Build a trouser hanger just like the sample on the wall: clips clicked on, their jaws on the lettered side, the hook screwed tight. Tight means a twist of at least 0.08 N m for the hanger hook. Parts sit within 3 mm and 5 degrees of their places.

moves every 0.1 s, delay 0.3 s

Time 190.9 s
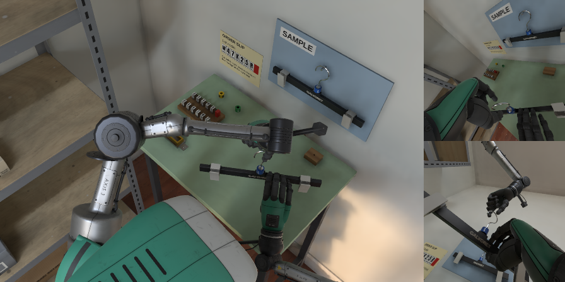C552 R544748409518495598494400496018t516525624i522559626m504559625r488558622l473555609e599743313 L535720412499600499523500403013t516473625i516434626m506455570r490459562l478460555e455673388

Lm500500501r500500502l500500502
Rr500496498 Lr500501501
Lr500501501
Lr500501501l501501501
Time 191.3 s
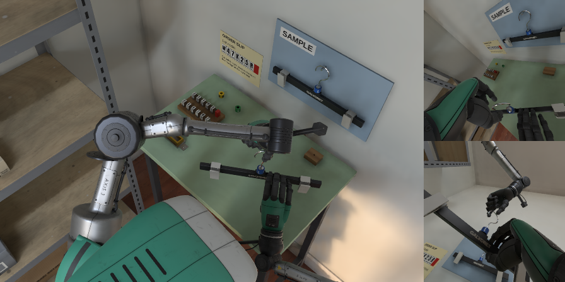C552 R544748409518495598494400496018t516525624i521559626m504558625r488557622l473555609e599743313 L535720412499600499523500403013t515473625i515434626m506457574r490459564l478460557e455673388

hold
Rt500527492
hold
L502498499501503501500t500498500i500502500
L506496498504509503500t500493499i501506499m500500499r500500499l500500499
L507496497504522504500t500497500i500503500m499500500r500500499l500499500e492497499
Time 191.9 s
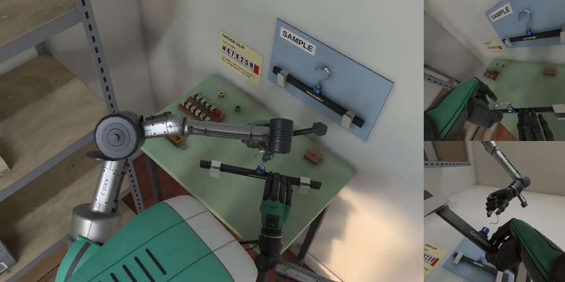C552 R544748409518495598494400496018t516525624i520559626m504558625r487557621l473555609e599743313 L535720412499600499523500403013t515473625i515434626m507457574r490460566l479461559e455673388

L504498498501540503500t500497499i500503499e472502511
L500499500499553502500t500493498i500507498m500500498r500500498l500500499e456511522
L498498501498558502500t499500500i499500500m500500501r500500501l500501500e454520527
L498499501497558502500m500500501r500500501e460527527
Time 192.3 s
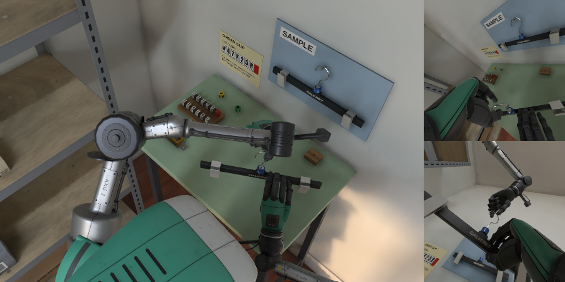C552 R544748409518495598494400496018t516525625i520559626m504558625r487557621l473555609e599743313 L537719411496600503508504400006t515468624i516438625m506457574r490460566l479461559e454672388

L499499500497558502500i499496501l500500501e468531525
L500500500497559501500e479534523
L500500500497559501500t500501500
L500500501497558501500
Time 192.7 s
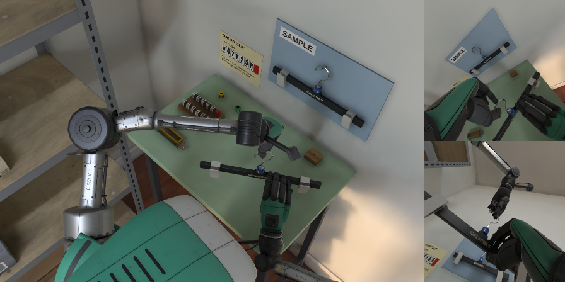C552 R543748409518495598494400496018t516525625i520559626m504558625r487557621l473555609e599743313 L536719411495600504435500424004t515467624i515439625m506457574r490460566l479461559e438679397

L500500501497558502500
Rt500527491i500485495m500495498 L500500501497559502500e533523509
L500500499496559502500e542516502
L500499499496559503500i500501500e553510494
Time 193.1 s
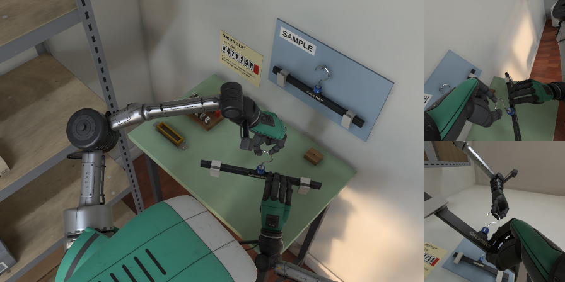C552 R544748409518495598494400496018t515525625i520559626m504558625r487557621l473555609e599743313 L537719411495600505400496496007t515469624i515437625m506457575r490460566l479461560e434693406

L500501499497559503500e562507488
L500499499498533501500t499507500i500493500
L499500498500487500500t499514500i500486500
R498500499 L497499500501497500500t499521499i500482500
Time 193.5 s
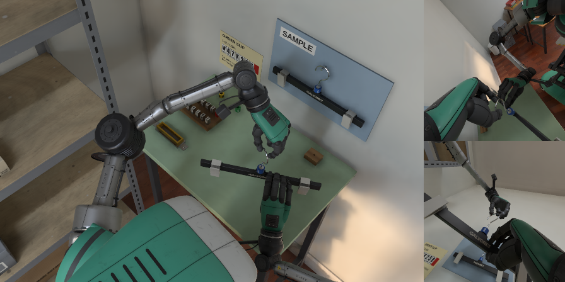C552 R544748409518495598494400496019t515525625i522559626m504558625r487557621l473555609e599744313 L536719412496600505430494571007t515469624i515437625m506457575r490460566l479461560e451700407

Lt500514500
Lt500506500
Lt501499500i500499500
L500500499
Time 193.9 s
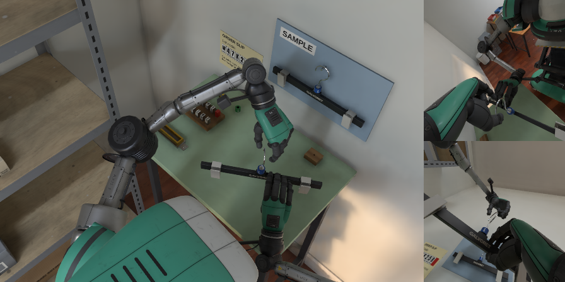C552 R543748409518495598494400496019t515525625i522559626m504559625r487557621l473555609e599743313 L536719412497600505445494583026t515482624i515425625m506457575r490460566l479461560e456701406

L498500499500491499500
L497501500500469496500e460500511
L496502501500450495500e440497511
L496500500500442495500e440492505
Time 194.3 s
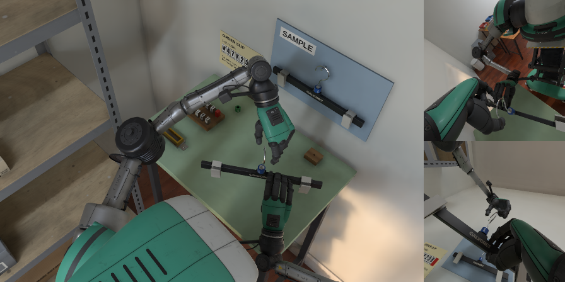C552 R544748409518495598494400496019t515525625i522559626m504559625r487557621l473555609e599743313 L537719412497600505452494587034t515487624i515420625m506457575r490460566l479461560e459701405

L498501500500441496500e452486497
L500496499500441496500e463475490
L500501498500441497500e477472486
L501497498501441497500e491466482
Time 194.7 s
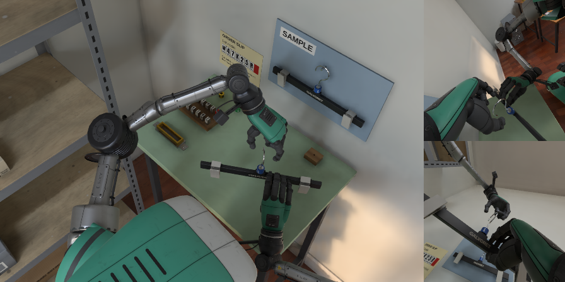C552 R544748409518495598494400496019t515525625i522559626m504559625r487557621l473555609e599744313 L536720412499600505411497545033t515487624i515420625m506457575r490460566l479461560e440700409

L500499500501440497500e506465480
L500498501501440497500e519465478
L500499500501440497500e531466476
L501499500501440498500e541471474
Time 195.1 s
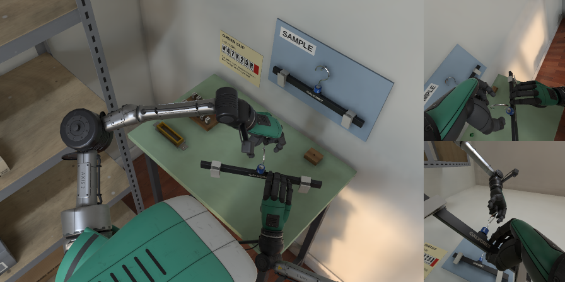C552 R544748409518495598494400496019t515525625i522559626m504559625r487557621l473555609e599743313 L536720412499600504407500464033t515487624i515420625m506457575r490460566l479461560e430689404

L500498500501440498500e548477473
L500499500501440499500e552486474
L500499500501440499500t500496500i500504500e554494476
L500500500500440499500t500490500i500510500e554503478
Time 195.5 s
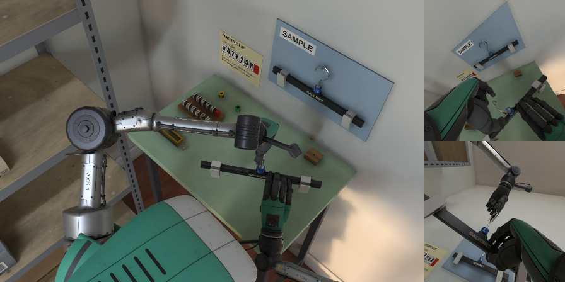C552 R544747409518495598494400496019t515525625i522559626m504559625r487557621l473555609e599743313 L536719412500600503465503406033t515487624i515420625m506457575r490460566l479461560e441676394

L500500499500449499500t500488500i500512500
L500499498501471500500t500490500i500512500
L499499499501499501500t500491500
L499499500500527501500t500493500i500505500
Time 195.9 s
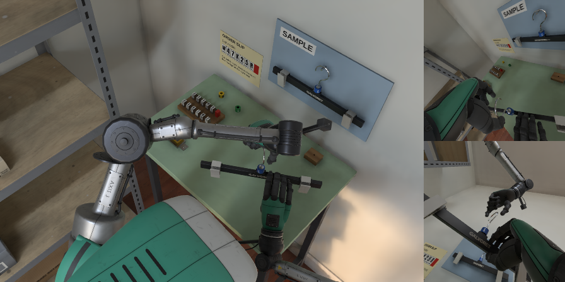C552 R544747409518495598494400496019t515525625i522559626m504559625r487557621l473555609e599743313 L536719412500600503547503412028t515483624i515424625m506457575r490460566l479461560e462673385

L499499500500546502500t500498500i500504500e460491513
Rm501496498 L499499500500554502500t500498500e452495517
L499499499500556502500t499497499i500506498m500500499e450502520
L500499499500556502500t500490497i501512496m500500497r500500497l500500498e451510523
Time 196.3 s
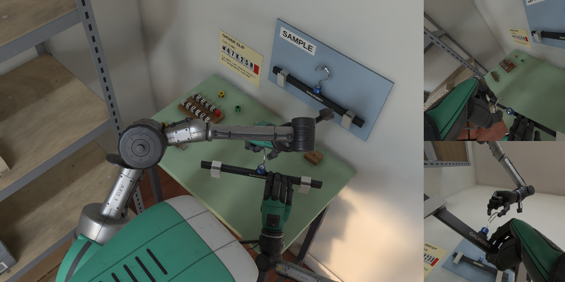C552 R544748409518495598494400496019t515525625i522559626m504559625r487557621l473555609e599743313 L536719412500600504555503417010t515471624i516435626m506457574r490460566l479461560e465674384

L500499499500555502500t501484495i503517494l501500497e454517524
L500500500500555502500m500500497r500500497e459524524
L500500500499556502500m500500497r500500497l501499497e465530523
L500499500499556501500t500494498i501505498m500500497r500500497e474533521
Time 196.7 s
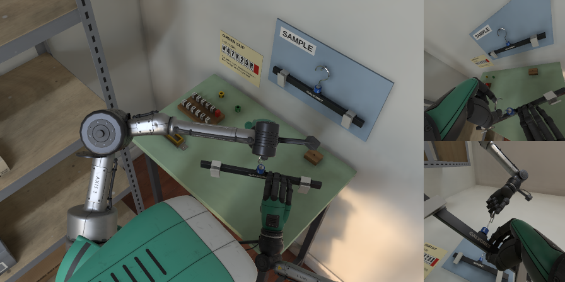C552 R544748409518495598494400496019t515525625i522559626m504559625r487557621l473555609e599743313 L536719412499600504480504402004t516468624i516440624m506457573r490460566l478461559e445674392

R500500500 L500498501499555501500t500497499i500503499m500500497r500500497l500500498e485533520
L500498501500555501500t500500501i500501500m500500497r500500497l500500498e497532518
L500498500499556501500t500502501i499499501m500500497l500500498e510529516
L500500500499556502500t499502501i499498501m500500497r500499498l500499498
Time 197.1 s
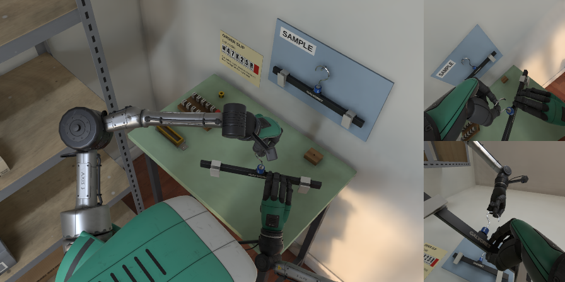C552 R544748409518495598494400496019t515526625i522559626m504559625r487557621l473555609e599743313 L536720412499600504416501445000t516460621i517448622m506457569r490460561l479460555e431685401

L501498500499555502500m500499498l500499499
L501501499499555502500t499501501i500499501m500500501r500499501l500499501
Re501500500 L501500499499556502500t499502501m500500503r500499502l500500502e551509497
L500500499500556503500i500499501m500500504r500500503l500501503e557502489
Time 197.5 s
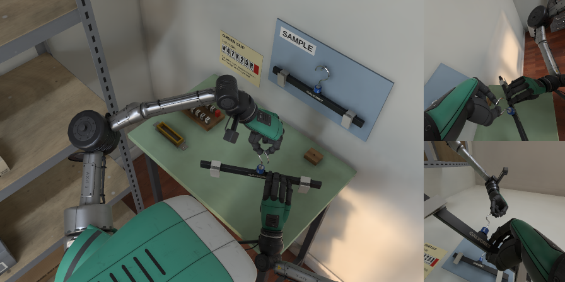C552 R544747409518495598494400496019t515525625i522559626m504559625r487558621l473555609e598743313 L536719412500600505402499521000t517463623i516445624m506456566r490460559l479460553e434697408

L500500499500548503500t499502500m500500504r500500503e552498485
L500499498500527502500r500501503l501501502
L499500499500509501500m500500502l501500502
Lm500500502r500500502
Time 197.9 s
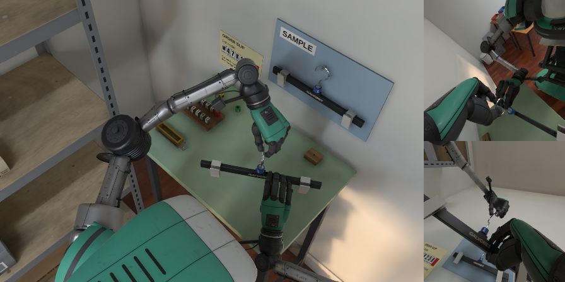C552 R544748409518495598494400496019t515525625i522559626m504559625r487558621l473555609e599743313 L536719412501600505446497584001t517465624i516443625m506456568r490459560l478460555e454702407

Li500499500
Ll500500501
Lm500500501
hold
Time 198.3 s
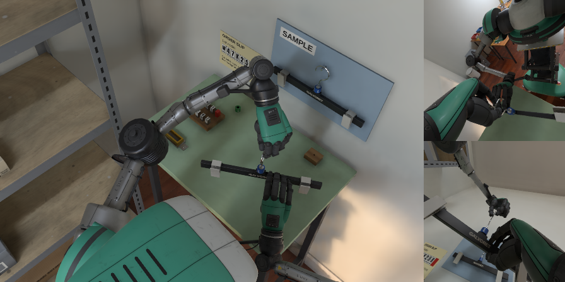C552 R544748409518495598494400496019t515525625i522559626m504559625r487558621l473555609e599743313 L536719412501600504468497595002t516466624i516442625m506456571r491460563l479460557e461701405

Rt500528490i498485494m500496499 Lr500500501
L500500500500491500500t499502501i500499500
L500500501499468499500t499508501i499492501m500500501l500501501
L499500502499448499500t499516501i499483501r500501501e445500514
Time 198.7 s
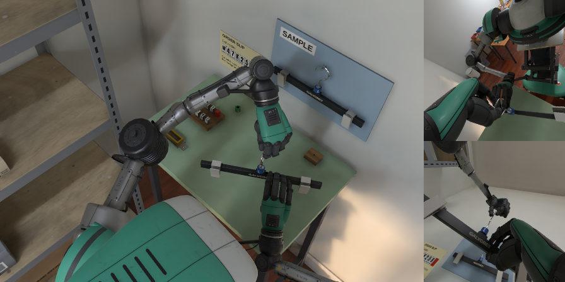C552 R544748409518495598494400496019t515525625i522559626m504559625r487558621l473555609e599743313 L536719412501600504467497594002t516466624i516441625m506456573r490459564l479460558e461701405

L498500502499439498500t499518500i499480500m500500501l500500501e439494509
L498499500500438497500m500500501l500500501e444486501
L500500499500437497500e454481494
L501498499500438497500e467472487
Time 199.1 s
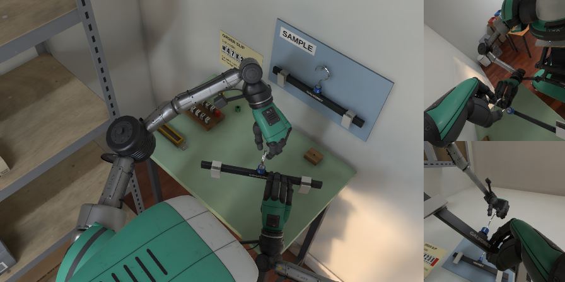C552 R544748409518495598494400496019t515526624i520559626m504559626r487558622l473555609e599743313 L536720412499600504434497575013t515474625i515434626m506456573r491459565l479461559e450702408

L501499499500439497500
L500498499501440498500
L500499499501439498500
L500500500501438498500e526463475
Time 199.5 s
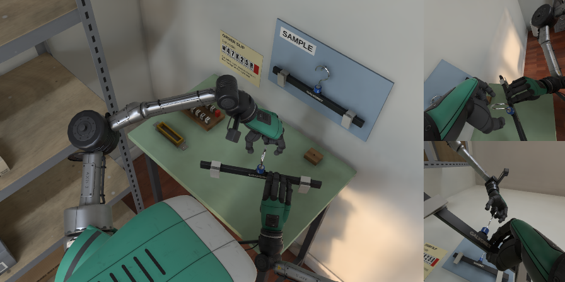C552 R544748409518495598494400496019t515526624i520559626m504559626r487558622l473555609e599743313 L536720412499600503400499496033t514486625i515420626m506456574r491460566l479461560e432694406

L501499501501437498500e538465472
L501499501501437499500t500495500i500504500e548472471
L500499501501437499500t500490500i500509500e554482472
L499499500501437500500t500487500i500512500e557491473
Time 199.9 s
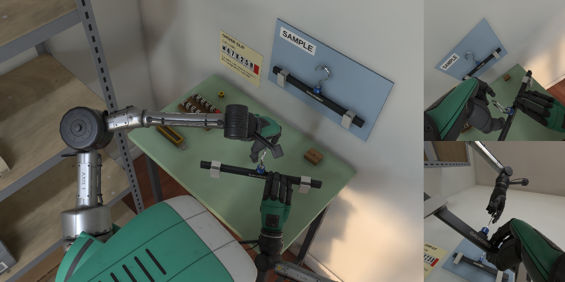C552 R544748409518495598494400496019t515526624i520559626m504559626r487558622l473555609e599743313 L536720412500600502438501422034t515487625i515420626m506456574r491460566l479461560e435680398

L499499500501437500500t500489500i500513500e558501476
L500499499501450500500t500490500i500507500
L500500499501490501500t500496500i500507500
L499500500501528501500i500503499
